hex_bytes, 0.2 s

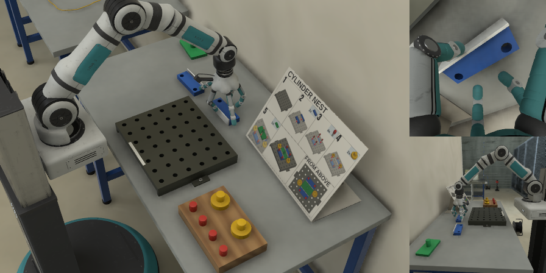R 74 1323 1472, 5 100 3, 85 -5 52, 68, tips 0 -42 147, 112 -37 130, 25 34 147, -25 34 147, -113 -37 129. Base. Camera 1372, 0 71 70, 100 0 0

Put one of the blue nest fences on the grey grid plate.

8047F08E7800800800916800800800800800800800800800800800800800800800800800800
